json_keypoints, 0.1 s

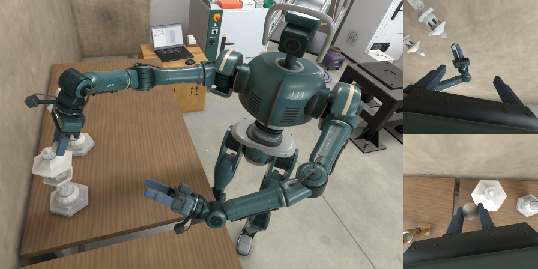R 602 -516 1192, 36 -23 -90, -53 -85 0, 33. L 582 -227 1160, 26 -90 36, 60 44 67, 110. Base. Camera 925 25 1770, -69 -24 -69, -41 91 10
{"right": {"points": [559.1, -489.0, 1300.5, 616.3, -494.1, 1191.8, 588.2, -538.9, 1192.0]}, "left": {"points": [551.3, -119.1, 1117.1, 621.3, -198.6, 1203.2, 542.8, -255.3, 1116.6]}, "base": [0.0, 0.0, 0.000]}

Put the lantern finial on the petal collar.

{"right": {"points": [557.2, -530.1, 1287.0, 604.9, -552.6, 1178.8, 593.4, -568.9, 1179.0]}, "left": {"points": [551.3, -119.0, 1117.1, 621.3, -198.4, 1203.2, 542.7, -255.2, 1116.6]}, "base": [-0.1, 0.0, 0.000]}
